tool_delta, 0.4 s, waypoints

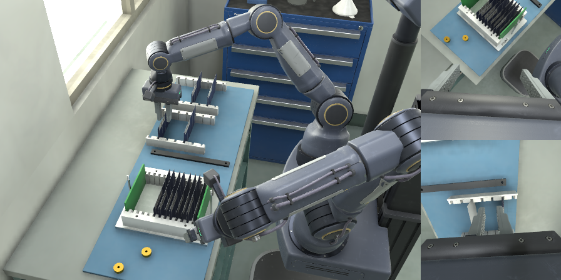R -142 904 1080, 0 100 0, -97 0 22, 20. L 11 786 568, -23 85 48, 90 0 43, 110. Base. Camera 1058, 0 68 73, 100 0 0

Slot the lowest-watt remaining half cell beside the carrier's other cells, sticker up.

R415530500500500500500 L500500500500500500500 B500501500
